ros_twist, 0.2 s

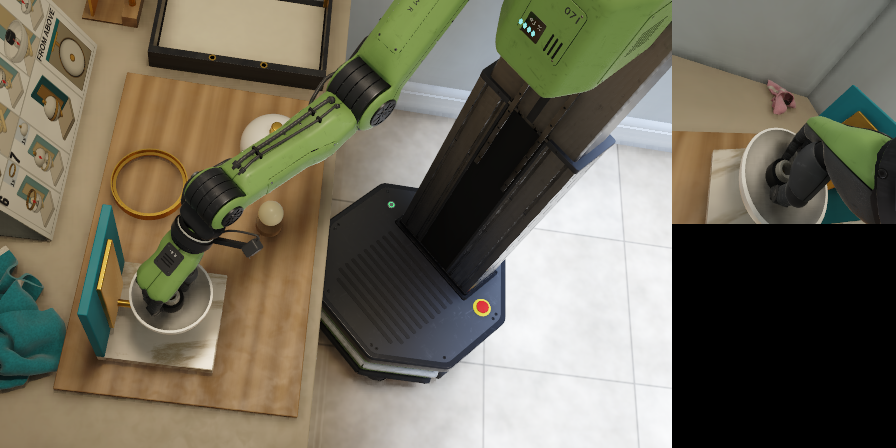R 663 -110 132, 0 0 -100, 99 11 0, 24, tips 14 20 125, 15 72 125, 6 45 69, -10 42 62. Base. Camera 864 253 1357, -37 -23 -90, -76 63 15

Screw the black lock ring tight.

twist: {linear: {x: 0.000, y: 0.000, z: 0.000}, angular: {x: 0.00, y: 0.00, z: 0.00}}
gripper: {position: 0.028}
thumb: {thumb_x: -0.020, thumb_y: -0.004, thumb_z: 0.000}
index: {index_x: 0.022, index_y: 0.005, index_z: 0.000}
middle: {middle_x: 0.000, middle_y: 0.000, middle_z: 0.000}
ring: {ring_x: 0.000, ring_y: 0.000, ring_z: 0.000}
cmd_vel: {linear: {x: 0.000, y: 0.000}, angular: {z: 0.00}}
